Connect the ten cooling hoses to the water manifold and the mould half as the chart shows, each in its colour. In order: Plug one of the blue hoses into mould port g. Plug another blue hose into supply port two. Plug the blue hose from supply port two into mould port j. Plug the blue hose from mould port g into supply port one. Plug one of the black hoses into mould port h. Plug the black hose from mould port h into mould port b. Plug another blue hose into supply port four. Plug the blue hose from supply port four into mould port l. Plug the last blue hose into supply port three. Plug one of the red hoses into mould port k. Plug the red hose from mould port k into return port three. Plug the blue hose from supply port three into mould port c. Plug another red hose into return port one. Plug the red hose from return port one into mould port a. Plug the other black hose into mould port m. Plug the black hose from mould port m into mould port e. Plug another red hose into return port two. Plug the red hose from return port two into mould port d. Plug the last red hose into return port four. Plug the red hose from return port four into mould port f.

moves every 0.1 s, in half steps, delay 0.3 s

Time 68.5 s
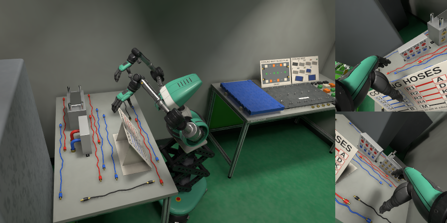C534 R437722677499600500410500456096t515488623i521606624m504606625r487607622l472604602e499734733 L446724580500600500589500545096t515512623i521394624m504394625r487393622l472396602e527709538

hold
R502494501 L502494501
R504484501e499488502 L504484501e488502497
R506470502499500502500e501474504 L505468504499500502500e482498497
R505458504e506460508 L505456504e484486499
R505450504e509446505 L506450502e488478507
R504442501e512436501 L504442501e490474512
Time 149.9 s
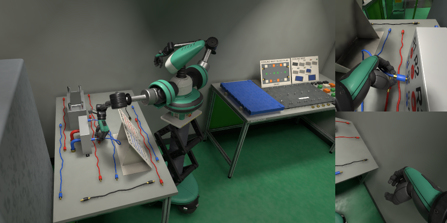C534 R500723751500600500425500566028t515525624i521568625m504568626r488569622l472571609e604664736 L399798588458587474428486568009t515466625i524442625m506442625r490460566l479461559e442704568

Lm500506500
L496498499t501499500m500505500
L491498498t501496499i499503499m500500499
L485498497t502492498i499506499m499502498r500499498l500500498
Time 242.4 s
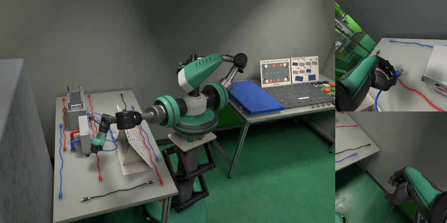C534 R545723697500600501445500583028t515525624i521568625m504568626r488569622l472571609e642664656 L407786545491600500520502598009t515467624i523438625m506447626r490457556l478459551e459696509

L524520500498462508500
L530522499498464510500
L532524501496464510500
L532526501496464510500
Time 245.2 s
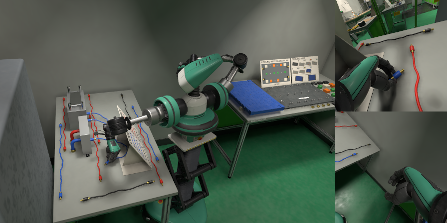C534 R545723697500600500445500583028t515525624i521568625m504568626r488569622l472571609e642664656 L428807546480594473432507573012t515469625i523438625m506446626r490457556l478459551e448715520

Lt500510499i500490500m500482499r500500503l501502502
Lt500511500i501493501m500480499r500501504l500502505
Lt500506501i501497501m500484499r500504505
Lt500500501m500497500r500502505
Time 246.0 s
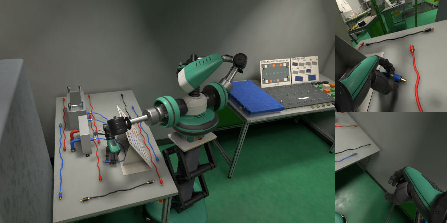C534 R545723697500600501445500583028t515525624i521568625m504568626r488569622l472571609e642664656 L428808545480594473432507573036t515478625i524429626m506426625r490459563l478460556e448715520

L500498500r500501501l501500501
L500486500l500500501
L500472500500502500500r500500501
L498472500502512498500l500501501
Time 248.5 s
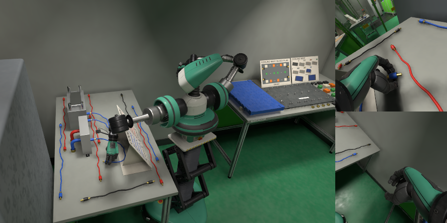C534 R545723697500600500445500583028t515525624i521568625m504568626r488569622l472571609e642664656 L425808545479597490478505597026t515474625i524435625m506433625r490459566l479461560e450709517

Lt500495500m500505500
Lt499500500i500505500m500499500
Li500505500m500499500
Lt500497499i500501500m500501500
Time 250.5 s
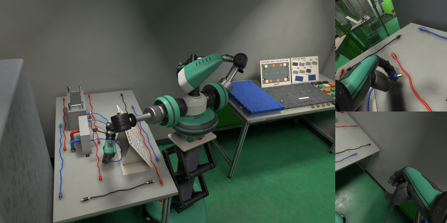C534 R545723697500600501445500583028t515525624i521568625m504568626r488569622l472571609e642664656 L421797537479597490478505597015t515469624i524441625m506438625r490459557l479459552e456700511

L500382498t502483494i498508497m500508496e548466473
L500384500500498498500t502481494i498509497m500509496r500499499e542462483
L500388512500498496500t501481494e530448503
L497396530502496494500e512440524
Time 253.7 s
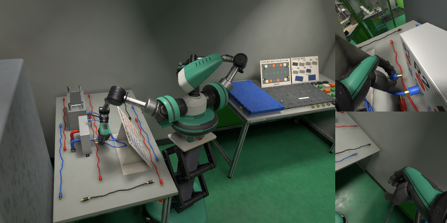C534 R545723697500600501445500583028t515525624i521568625m504568626r488569622l472571609e642664656 L404796576473595483456504590014t515468624i524441625m507437626r490457556l478458551e441692563

L488498494
Lm499508497
Lt503484495i499507497m499509496
Lt504482495i498508497m499511496
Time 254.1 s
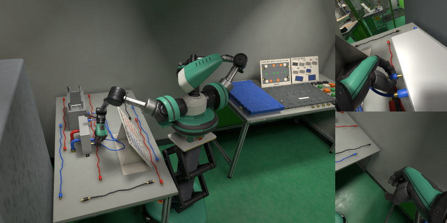C534 R545723697500600501445500583028t515525624i521568625m504568626r488569622l472571609e642664656 L400797575470594482454503589014t513468624i524441625m507437626r490457556l478458551e441693563

L496500500t505481494i498509497m500511495
L498500500
L506500504
L516498506
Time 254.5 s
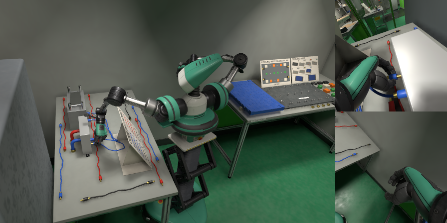C534 R545723697500600500445500583028t515525624i521568625m504568626r488569622l472571609e642664656 L400797575470594482454503589014t513468624i523441625m506437626r490457556l478458551e441693563

L532498511t503483494i499508497m499509496
L544498515t503486496i499507498m499508497
L550500517
L546500515t503484495m500509497
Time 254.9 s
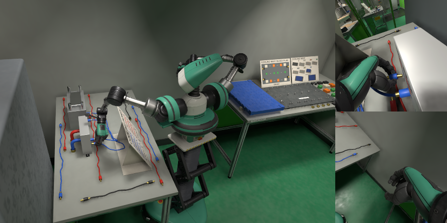C534 R545723697500600501445500583028t515525624i521568625m504568626r488569622l472571609e642664656 L403797576470594482455502589014t515468624i524441625m506437625r490457556l478458551e441692563

L530500509t502482494i498509496
Lt502481493i498510496m500510496
L502500500500500498500
Lt502486496i498506498m500508497
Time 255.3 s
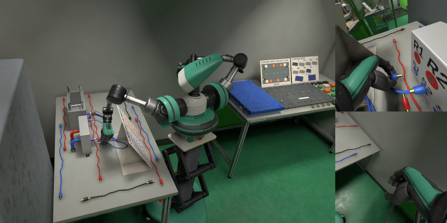C534 R545723697500600500445500583028t515525624i521568625m504568626r488569622l472571609e642664656 L412797578470594482455502589014t515468624i524441626m506437626r490457556l478458551e442690564

L498498500
L484498496500494500500
L470500491500488500500
L458502487500486502500
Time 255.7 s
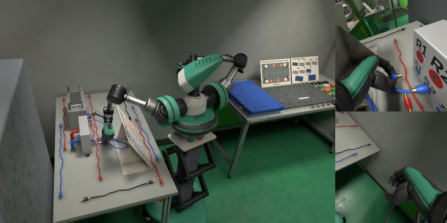C534 R545723697500600501445500583028t515525624i521568625m504568626r488569622l472571609e642664656 L411797579470594482455503589014t514468624i523441625m507437626r490457556l478458551e442690564

L452500485500488502500
L460500487
L472498491500496500500
L484498494
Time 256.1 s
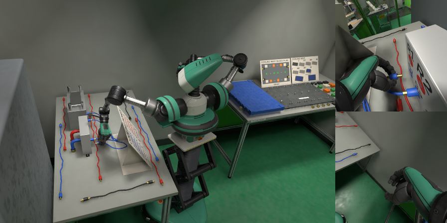C534 R545723697500600501445500583028t515525624i521568625m504568626r488569622l472571609e642664656 L404797576471594479447503585014t514468624i523441625m507437626r490457556l478458551e441693564

L490498498
hold
L496500500t503485496i499507498
Lt503483495i499508498m499510496
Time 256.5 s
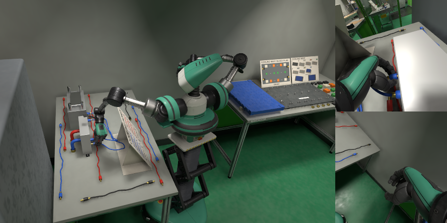C534 R545723697500600500445500583028t515525624i521568625m504568626r488569622l472571609e642664656 L400797575472594479446503584014t514468624i523441625m507437626r490457556l478458551e440695565

Lt504481494i499509497m499511495
hold
hold
L502500500
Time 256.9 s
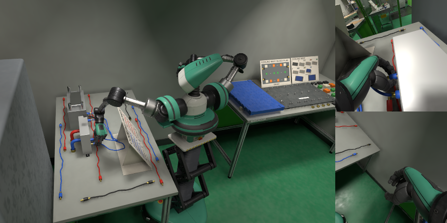C534 R545723697500600500445500583028t515525624i521568625m504568626r488569622l472571609e642664656 L400797575472594479446503584014t514468624i524441626m506437626r490457556l478458551e440695565

L510500504
L524500508
L538498513t502486496i498507498m500508497
L548498517
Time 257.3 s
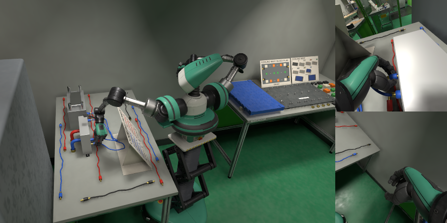C534 R545723697500600500445500583028t515525624i521568625m504568626r488569622l472571609e642664656 L400797575472594479446503584014t515468625i524441626m506438626r490457556l478458551e440695565

L550498517
L542498515t502484495i499508497m499509496
L530498509t502482494i499509497m499510496
L514500506t503480493i498509496
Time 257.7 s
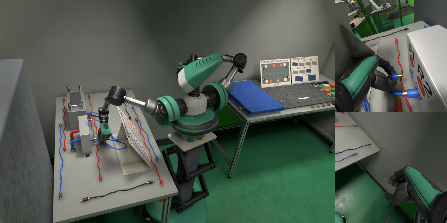C534 R545723697500600500445500583028t515525624i521568625m504568626r488569622l472571609e642664656 L410797578471593479446502584014t515468625i524441626m506437626r490457556l478458551e441692565

L504500502t503482494i498508497
Lt502486496i499507498m500508497
hold
L496498498
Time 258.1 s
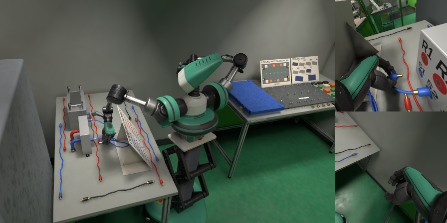C534 R545723697500600501445500583028t515525624i521568625m504568626r488569622l472571609e642664656 L413797579472594479446503584014t515468624i524441625m506438626r490457556l478458551e441691565

L482498492498502502500
L466500487498506502500
L452500483500506502500
L448500481500506502500
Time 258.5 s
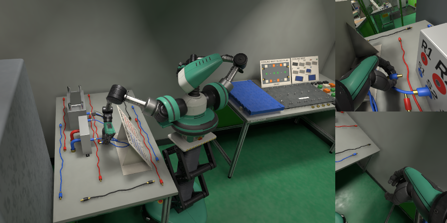C534 R545723697500600500445500583028t515525624i521568625m504568626r488569622l472571609e642664656 L411797578471593479447503585014t515468625i525441626m506437626r490457556l478458551e441691565

L458498485
L472498489
L482498494
L488500496
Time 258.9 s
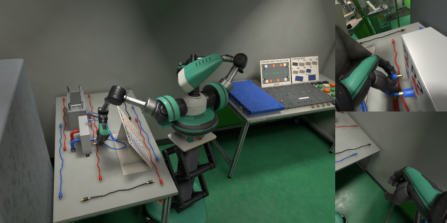C534 R545723697500600501445500583028t515525624i521568625m504568626r488569622l472571609e642664656 L402797576470593480450503586014t515468625i525441626m506437626r490457556l478458551e441693565

L494500498500500502500
Lt503483495i498508497m500510496
Lt503482494i498509497m500511496
Lt504480493i498510496m500512495
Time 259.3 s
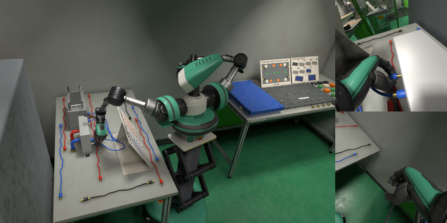C534 R546723697500600500445500583028t515525624i521568625m504568626r488569622l472571609e642664656 L400797575469593479450502586014t514468624i524441626m506437626r490457556l478458551e441694565

L498500500
L506498504
L516498508
L532500511t503483495i498508498m499510496
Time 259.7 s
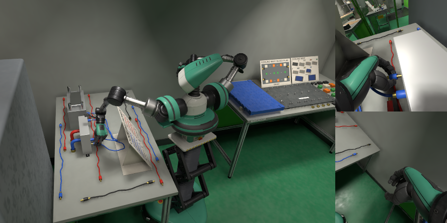C534 R545723697500600500445500583028t515525624i521568625m504568626r488569622l472571609e642664656 L400797575469593480450502586013t514468624i524442625m506437626r490457556l478458551e441694565

L544500515t503485496i498507498m499509497
L550498517
L546498515t503483495i498508497m500510496
L528498509t503481494i498509497
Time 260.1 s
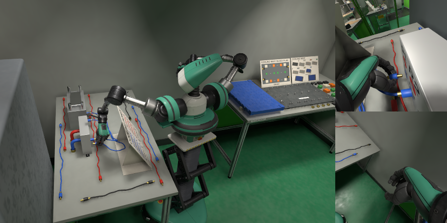C534 R545723697500600501445500583028t515525624i521568625m504568626r488569622l472571609e642664656 L405797577469593480450502586014t515468625i524441626m506438626r490457556l478458551e441692565

L510500504t503479493i498510496m500511495
hold
Lt502485495i498507497m499508496
L500498500i498506498
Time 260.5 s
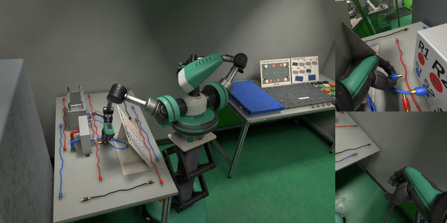C534 R545723697500600500445500583028t515525624i521568625m504568626r488569622l472571609e642664656 L412797579469593480450502586014t515468625i524442626m507438626r490457556l478458551e442690566

L498498500
L484498494
L470500489500498498500
L458502483
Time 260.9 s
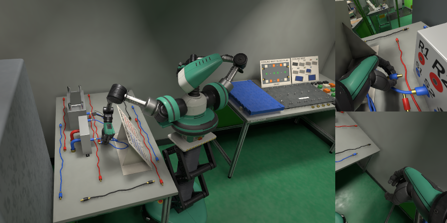C534 R545723697500600500445500583028t515525624i521568625m504568626r488569622l472571609e642664656 L412797579469593480450502586014t515468625i524441626m506438626r490457556l478458551e442690566

L454502483500496498500
L462500487
L474498490
L484498494
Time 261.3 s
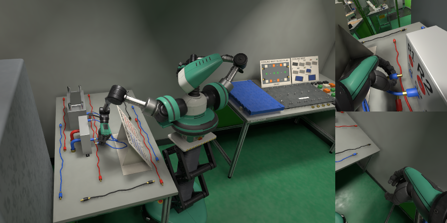C534 R545723697500600501445500583028t515525624i521568625m504568626r488569622l472571609e642664656 L404797576470593479448503585014t515468625i524441626m506438626r490457556l478458551e441693565

L490498496
L494500498
hold
L498498500t502485495i499508497m500509496
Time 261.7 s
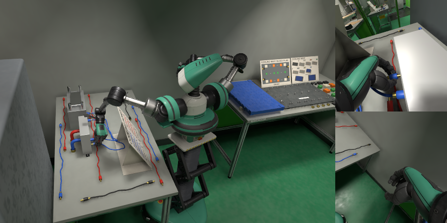C534 R545723697500600500445500583028t515525624i521568625m504568626r488569622l472571609e642664656 L400797575471593479448503585014t515468624i524441626m506437626r490457556l478458551e440694565

Lt502486496m500509497
hold
Lt502484495
L498500500t502482494i498508497m500510496
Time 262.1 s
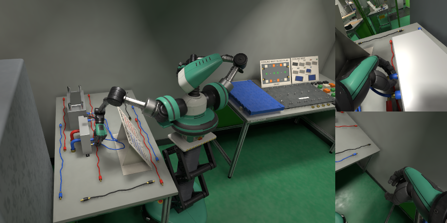C534 R545723697500600501445500583028t515525624i521568625m504568626r488569622l472571609e642664656 L399797574471593479448503585014t514468624i524441626m506438626r490457556l478458551e440694565

L496500500t503480493i498509497m500511495
hold
hold
hold
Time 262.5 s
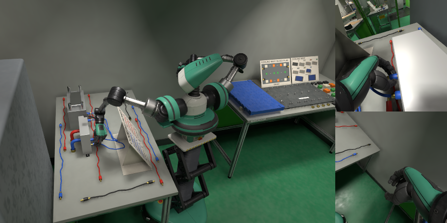C534 R545723697500600501445500583028t515525624i521568625m504568626r488569622l472571609e642664656 L399797574471593479448503585014t514468624i524441625m506438626r490457556l478458551e440695565

hold
L494498500500496500500t503475491i497512496m499514494
L490498498502492500500t503474490i497513495m499515493
L486498498500490500500t504474490
L486500496
